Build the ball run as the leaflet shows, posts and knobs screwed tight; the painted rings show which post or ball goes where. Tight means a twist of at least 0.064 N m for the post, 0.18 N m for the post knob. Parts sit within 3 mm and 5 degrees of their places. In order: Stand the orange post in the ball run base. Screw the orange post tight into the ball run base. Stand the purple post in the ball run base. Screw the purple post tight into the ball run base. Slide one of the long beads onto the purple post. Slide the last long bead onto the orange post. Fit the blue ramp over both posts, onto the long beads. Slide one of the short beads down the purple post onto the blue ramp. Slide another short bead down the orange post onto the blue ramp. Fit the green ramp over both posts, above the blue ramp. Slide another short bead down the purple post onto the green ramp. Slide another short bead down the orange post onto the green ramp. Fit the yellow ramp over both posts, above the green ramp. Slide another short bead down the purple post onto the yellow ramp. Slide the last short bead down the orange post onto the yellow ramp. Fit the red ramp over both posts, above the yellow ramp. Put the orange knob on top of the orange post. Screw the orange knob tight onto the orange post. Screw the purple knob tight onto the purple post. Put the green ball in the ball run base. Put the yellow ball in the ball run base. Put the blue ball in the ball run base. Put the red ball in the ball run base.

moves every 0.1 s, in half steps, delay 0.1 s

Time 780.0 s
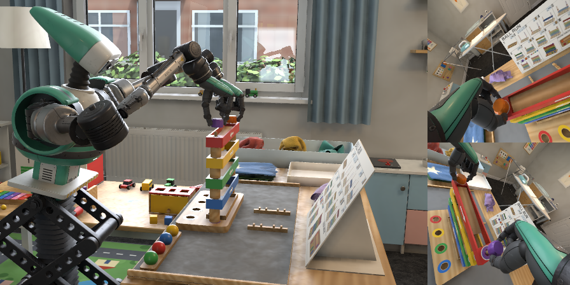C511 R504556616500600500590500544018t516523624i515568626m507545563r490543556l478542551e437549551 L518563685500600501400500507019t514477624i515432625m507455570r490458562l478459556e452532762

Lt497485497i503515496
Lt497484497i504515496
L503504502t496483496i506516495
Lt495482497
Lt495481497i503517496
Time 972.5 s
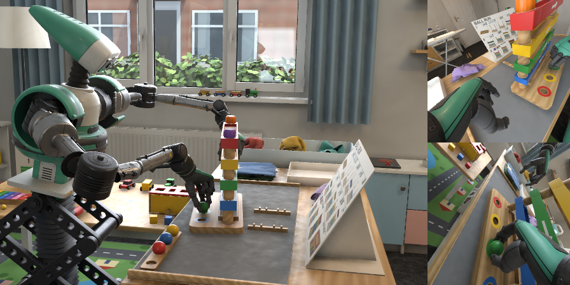C511 R494628639529595488541499591024t515526623i523565625m506565624r490543555l478542551e431580552 L516606719476592468419500559032t514486624i515420625m506456574r490460566l479461559e432555779

R502502501
hold
hold
hold
hold
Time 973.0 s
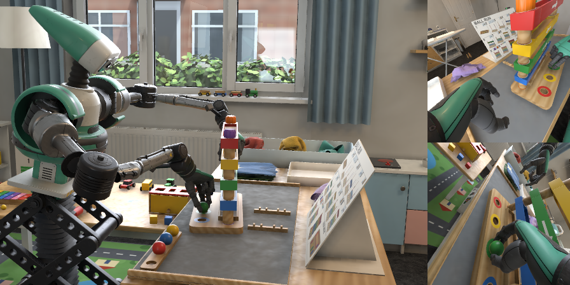C511 R494628639529595487541500591024t515527623i523565625m506565624r490543555l478542551e431580552 L516606719476592468419500559032t514486624i515420625m506456574r490460566l479461559e433555779

hold
R503504502
R506504502
R506504502
R506504502
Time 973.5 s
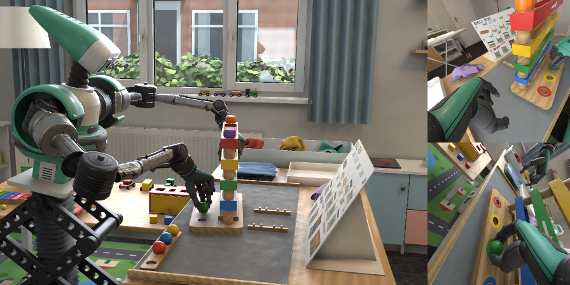C511 R494628639529595487541500591024t515526623i523565625m506565624r490543555l478542551e431580552 L516606719476592468419500559032t514486624i515420625m506456574r490460566l479461559e433555779

hold
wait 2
Rt501503500i500498500m500498500
Rt500500499i500499500m500499500
Rt500499500i500501500m500501500
Rt500499500i500502500m500502500
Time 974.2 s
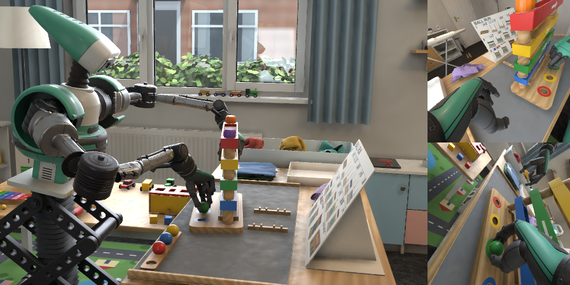C511 R494628640529595488541500591026t515525623i523565625m506565625r490543555l478542551e432580552 L516606719476592468419500559032t514486624i515420625m506456574r490460566l479461559e432555779

Rt500499500i500503500m500503500
Rt500498500i500504500m500504500
Rt500492500i500513500m500510500r500498504l500499503
Ri500515500r500497506l500499504
Rt500495501i500514500m500506501r500498507l500499505
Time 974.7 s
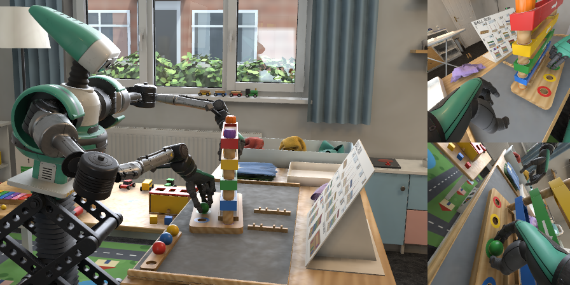C511 R494628639529595487541500591039t515519624i523573625m506573625r490542558l479541553e432580552 L516606719476592468419500559032t514486624i515420625m506456574r490460566l479461559e433555779

Ri501509500r500499506l500499504
Ri501504500m500501500l500499504
Rr500500503
Ri500499500
Ri500498500
Ri500497501
Ri500496501
Ri500496501
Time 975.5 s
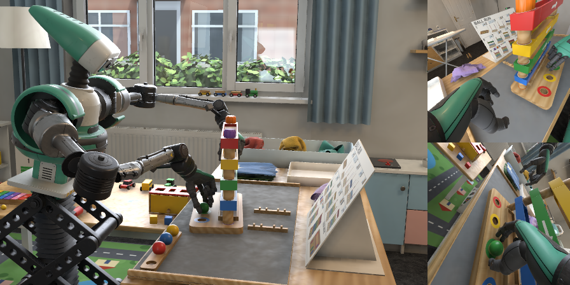C511 R494628640529595488541499591049t515516625i524582625m506577625r490540566l478539559e432580552 L516606719476592468419500559032t514486624i515420625m506456574r490460566l479461559e432555779

R503500500i500495500
R501490498
R500474497500502500500i500497499
R495458496502504501500i500500499
R490460487505512504500i500501500
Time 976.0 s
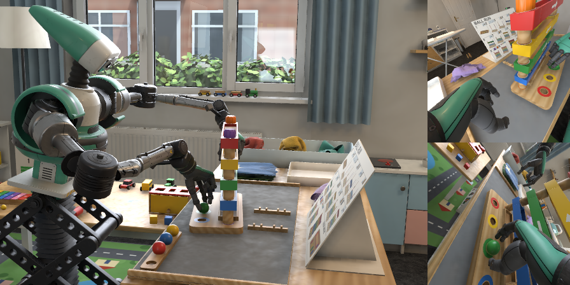C511 R494624639528595488542499591046t515516625i524577625m506577625r490540566l478539559e431579551 L516606719476592468419500559032t514486624i515420625m506456574r490460566l479461559e433555779

R483476472510522507500
R480492460510528510500
R479496457512530511500
R479498457512530511500
R479498457512530511500
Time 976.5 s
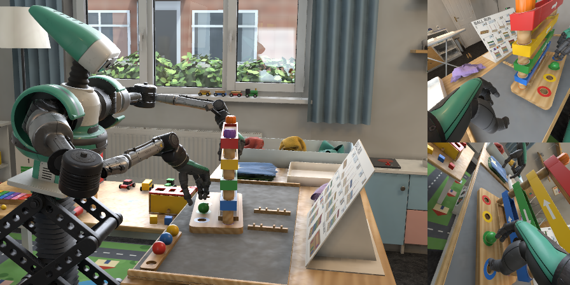C511 R488618630519598491561495579046t515516625i524578626m506577625r490540566l478539559e424576545 L516606719476592468419500559032t514486624i515420625m506456574r490460566l479461559e432555779

R478496456510532510500
R478494456510532510500
R478498456512530511500
R480504453512530511500
R483508450512530511500
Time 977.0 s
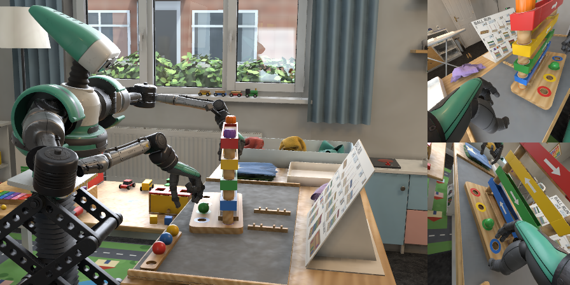C511 R481617617508600499583494556046t515516625i524578626m506577625r490540566l478539559e409572536 L516606719476592468419500559032t514486624i515420625m506456574r490460566l479461559e432555779

R483510450513530510500
R482512447513532510500
R482510444510532510500
R483512445510530510500
R486516452510526510500
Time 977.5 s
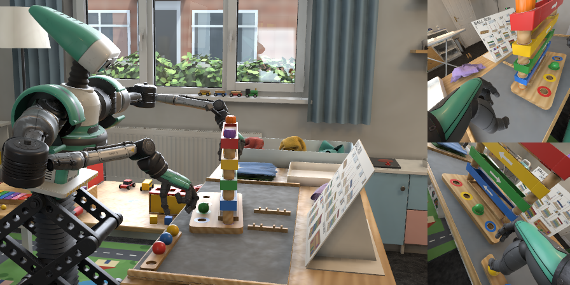C511 R475619604501600508595497532046t515516625i524578626m506577625r490540566l478539559e397567532 L516606719476592468419500559032t514486624i515420625m506456574r490460566l479461559e432555779

R490522463508520509500
R496522475504514505500
R500516487
R502508494500502500500
R503504500
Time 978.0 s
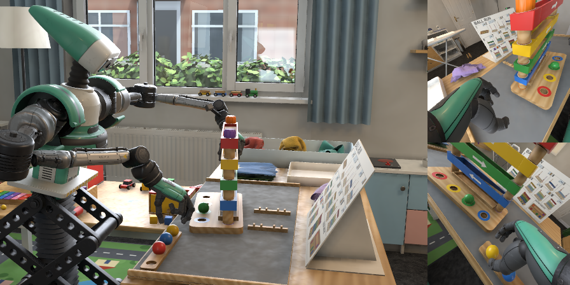C511 R473623596498599513598500519046t515516625i524578626m506577625r490540566l478539559e389562530 L516606719476592468419500559032t514486624i515420625m506456574r490460566l479461559e433555779

hold
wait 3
R504502505
hold
hold
hold
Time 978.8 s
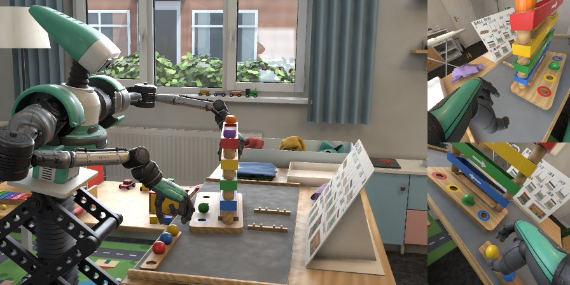C511 R473623596498599513598499519046t515516625i524578626m506577625r490540566l478539559e389563530 L516606719476592468419500559032t514486624i515420625m506456574r490460566l479461559e432555779

R502506501
R503510500
R504518498
R504526498
R503528500
R503526502
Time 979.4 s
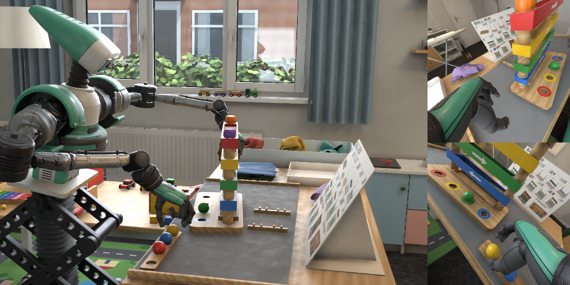C511 R473626596498599513598499519046t515516625i524578626m506577625r490540566l478539559e389563530 L516606719476592468419500559032t514486624i515420625m506456574r490460566l479461559e432555779

R503520502
R502514504
R503508502
R503504502
hold
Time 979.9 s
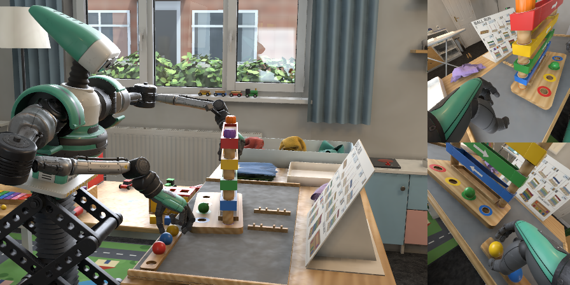C511 R473630596498599513598499519046t515516625i524578626m506577625r490540566l478539559e390565530 L516606719476592468419500559032t514486624i515420625m506456574r490460566l479461559e432555779

hold
Rt500505500i500495500m500496501
hold
Rt500505500i500495500m500495500
Rt500505500i500495500m500494500
Rt500500499i500495500m500494500
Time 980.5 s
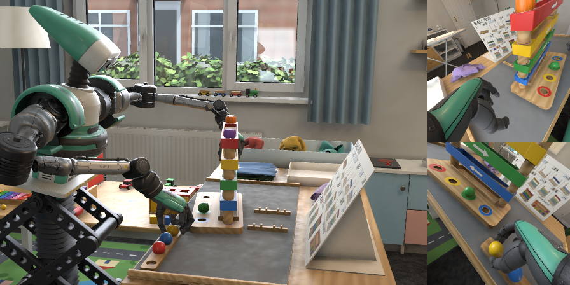C511 R473630596498599513598499519035t515521625i524572626m506572625r490540566l478539559e390565530 L516606719476592468419500559032t514486624i515420625m506456574r490460566l479461559e433555779

Rt500499500i500494500m500495500
Ri500494500m500494500
Ri500494500m500500499
Rt500505499i500499499m500498499
Rt501511498i499498499m500497499r500500497l501500498
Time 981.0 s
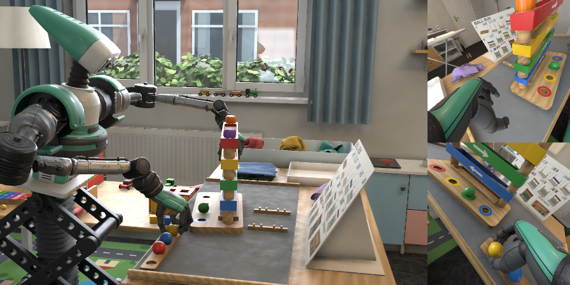C511 R474630596498599513598499519032t515519625i524566626m506567625r490540566l478539559e390565530 L516606719476592468419500559032t514486624i515420625m506456574r490460566l479461559e432555779

Rt501510498
Rt501506499m500497499r500500497l501500497
Rr500500497
R503496502i500496499m500496498l500500498
R502486504t500506499r500500497l500500498
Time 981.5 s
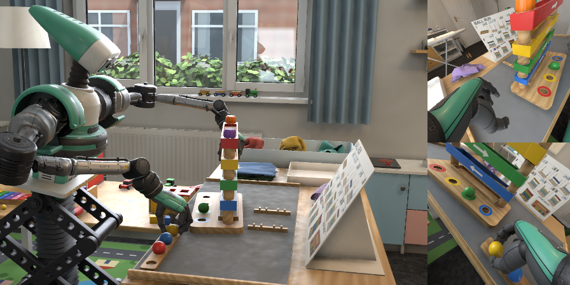C511 R473630596498599513598499519031t516521624i523567626m506567625r490540562l479539556e390565530 L516606719476592468419500559032t514486624i515420625m506456574r490460566l479461559e433555779

R502466504l500500498
R501446506t500507499r500501498l500501498
R504446515498492499500r500501498
R509466532495480496500l500501499
R514486545492472494500t500508499r500501498l500501499
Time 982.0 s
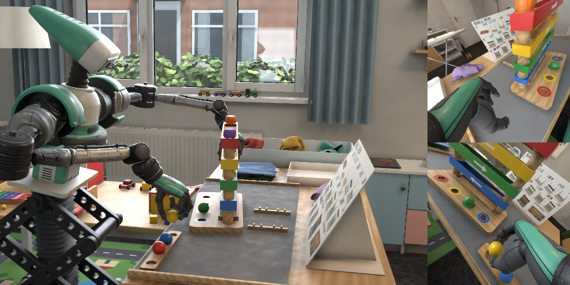C511 R474619599499599512597498525031t515521624i524567625m507567625r490541558l479541553e391563530 L516606719476592468419500559032t514486624i515420625m506456574r490460566l479461559e432555779

R514492548490470493500e525506504
R514490548490468493500r500501499
R513488547493468492500r500501499l500500499
R514490545493468492500
R514490545492468491500i499496499
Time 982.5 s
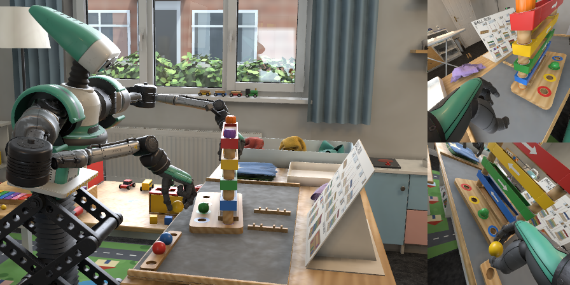C511 R477616609503600505587495549030t515521624i524567625m507567625r490542557l478541552e399567532 L516606719476592468419500559032t514486624i515420625m506456574r490460566l479461559e433555779

R514492548492468491500t500509499
R517496555492470491500
R519500559490470493500
R518502563490468493500
R518504563493468492500
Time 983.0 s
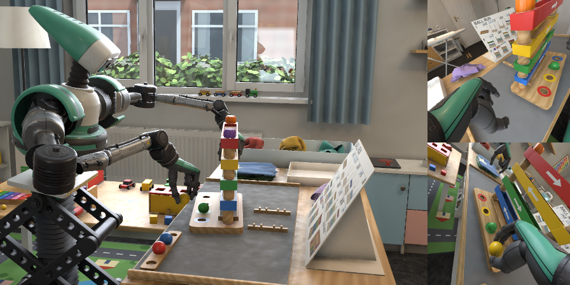C511 R481614622510599498569495572030t515521625i524567625m507567625r490543557l478541551e412572537 L516606719476592468419500559032t514486624i515420625m506456574r490460566l479461559e432555779

R521502563493468492500
R519502562492470491500
R518502563492470491500e542500527
R519502564492468491500
R521502563492468491500
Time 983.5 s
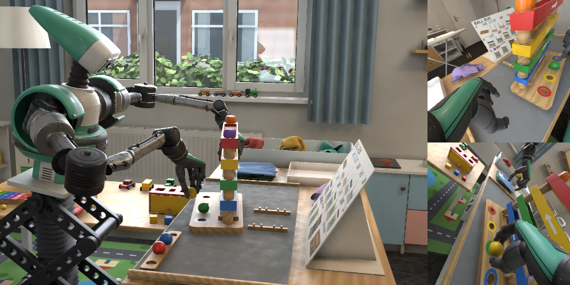C511 R485615638518598494545497589030t515521625i524567625m507567625r490543557l478541551e427576546 L516606719476592468419499559032t514486624i515420625m506456574r490460566l479461559e433555779

R524508565493474492500
R533518567496482495500
R537526565497488498500
R535530561497490498500
R529528549500494497500
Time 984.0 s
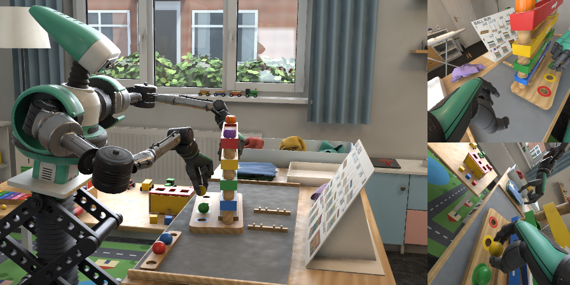C511 R493618655524597493527500596030t515522625i524567625m507567625r490543557l478541551e440578560 L516606719476592468419500559032t514486624i515420625m506456574r490460566l479461559e432555779

R521526528
R510520513
hold
R503504502
hold
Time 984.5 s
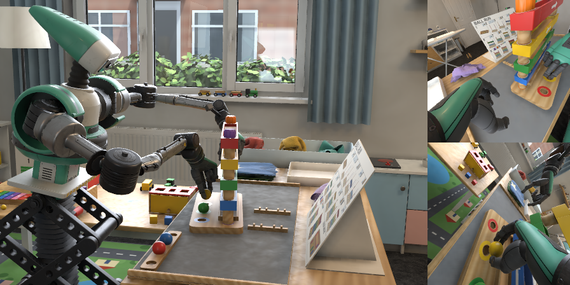C511 R496622660525597494525500597030t515522625i524567625m507567625r490543557l478541551e444581567 L516606719476592468419500559032t514486624i515420625m506456574r490460566l479461559e432555779

hold
hold
hold
Rt502509498r500501499
R503502500
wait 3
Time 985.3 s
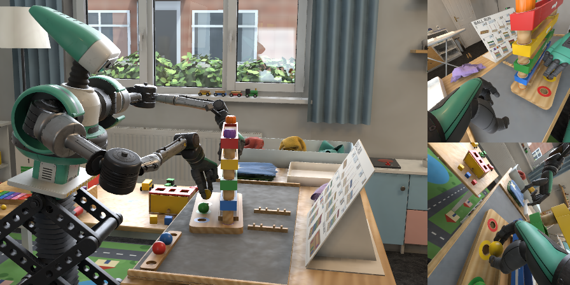C511 R496622660525597494525500597030t516522624i524567625m507567625r490543556l478541551e444581566 L516606719476592468419500559032t514486624i515420625m506456574r490460566l479461559e433555779

R502504501
R502506501t500508498l500501500
R502508501
R502510501
R500514503
R500516503
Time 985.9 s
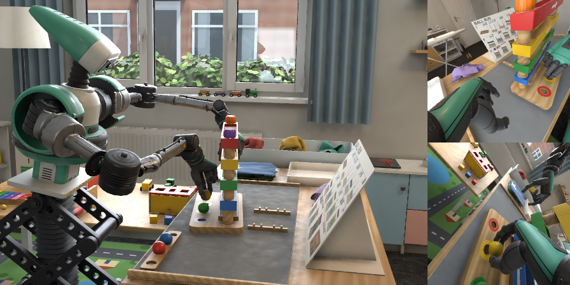C511 R496624660525597494525500597030t516522624i524567625m507567625r490544556l478542551e443581566 L516606719476592468419500559032t514486624i515420625m506456574r490460566l479461559e433555779

R500516503
R502514501
R502514501
R503514502
R503512502
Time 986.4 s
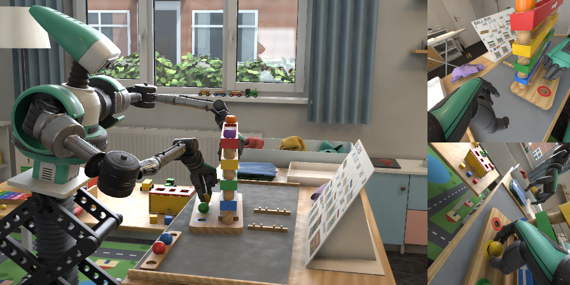C511 R495627660525597494525500597030t516522624i524567625m507567625r490544556l478542551e443583566 L516606719476592468419500559032t514486624i515420625m506456574r490460566l479461559e432555779

R502508501
R502506501
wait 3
Rt500504500i500498500m500498500
Rt501500500i500500501m500500501
Rt500499500i500501500m500501500
R503506500t500499500i500502500m500502500
Rt500498499i500503499m500503499
Rt500497500i500504500m500503500
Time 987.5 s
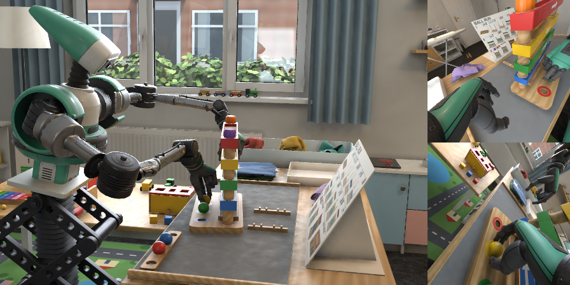C511 R495628660525597494525500597034t516519624i524568625m507568625r490544556l478542551e442583566 L516606719476592468419500559032t514486624i515420625m506456574r490460566l479461559e433555779

Rt500495500i500511500m500508500r500498503l501498502
R503504502t500497500i500513500r500499503l500499503
Rt500499500i500512500m500506500r500498506l500498505
Ri500508500r500499504
hold
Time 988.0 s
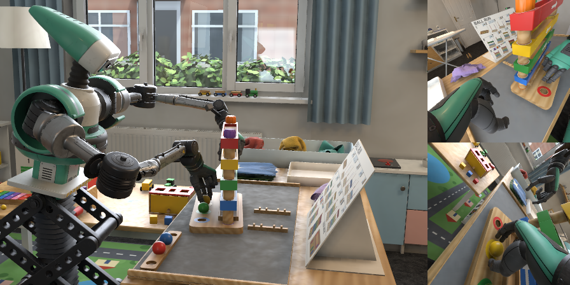C511 R495628660525597494525500597048t515515624i523580625m507577625r490541561l478540555e442583566 L516606719476592468419500559032t514486624i515420625m506456574r490460566l479461559e433555779

Ri501502500r500500502l500500502
Ri501500500r500499504l501499503
Ri501499500
Ri501498500
R502498501i500497500
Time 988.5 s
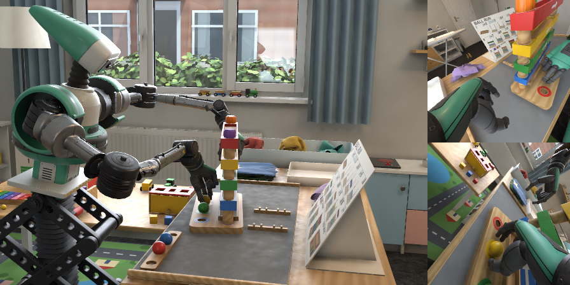C511 R495628660525597494525500597050t515516624i524582625m507578625r490540566l479539559e442583566 L516606719476592468419500559032t514486624i515420625m506456574r490460566l479461559e433555779

R500488503i500497501
R498470499i500497500
R495450496i500498500e497472478
R490450477500506503500
R479466452504516505500
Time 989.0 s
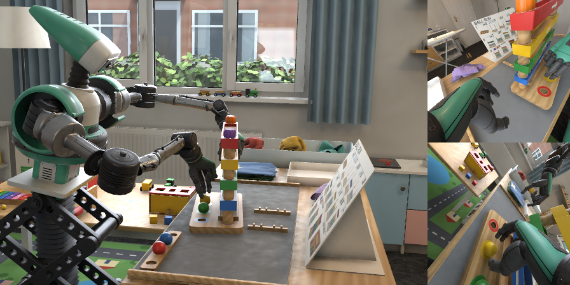C511 R494620659525597494525500597048t515516624i524578625m507578625r490540566l479539559e443580565 L516606719476592468419500559032t514486624i515420625m506456574r490460566l479461559e432555779

R471486431504522508500
R469490427504524508500
R471494428505524506500
R475498429507526508500
R477502430506528509500
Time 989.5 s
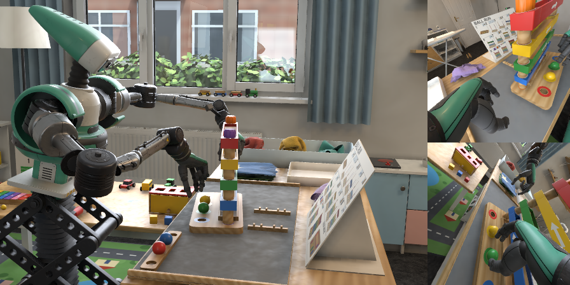C511 R485616639518598494547497588047t515516624i524578625m507578625r490540566l479539559e428577548 L516606719476592468419500559032t514486624i515420625m506456574r490460566l479461559e433555779

R483502430507530510500
R485504429507530510500e425472447
R485504429507532510500e423466453
R484504431506532509500
R486504432506530509500
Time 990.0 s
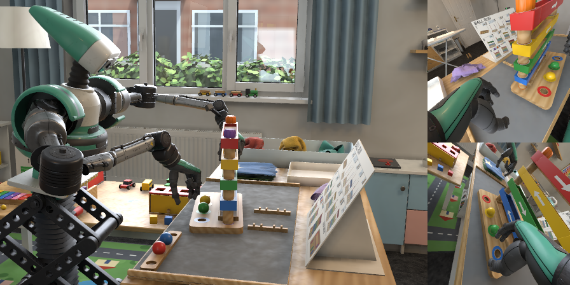C511 R480616622509600497568496573047t515516624i524578625m507578625r490540566l479539559e415573538 L516606719476592468419500559032t514486624i515420625m506456574r490460566l479461559e432555779

R486506432506530509500
R486504432507530510500
R484506431506528509500
R485510426505524506500
R485514426505520506500
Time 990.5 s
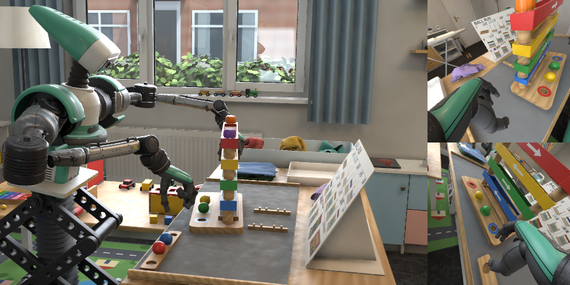C511 R475617601501600503586498551047t515516624i524578625m507578625r490540566l479539559e394563531 L516606719476592468419500559032t514486624i515420625m506456574r490460566l479461559e433555779

R485516426504518505500
R489518427504516505500
R490520430504516505500
R493522442502512504500
R495524464500508503500
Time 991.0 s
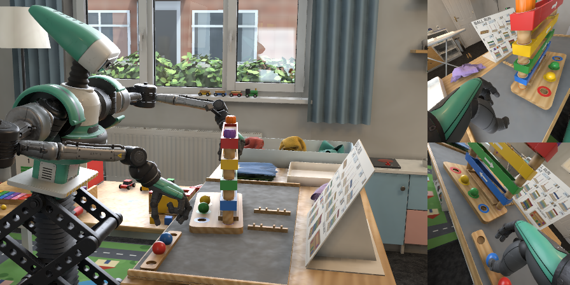C511 R471620583498600506592499538047t515516624i524578625m507578625r490540566l479539559e381556530 L516606719476592468419500559032t514486624i515420625m506456574r490460566l479461559e432555779

R498520483
hold
hold
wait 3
R504502505
hold
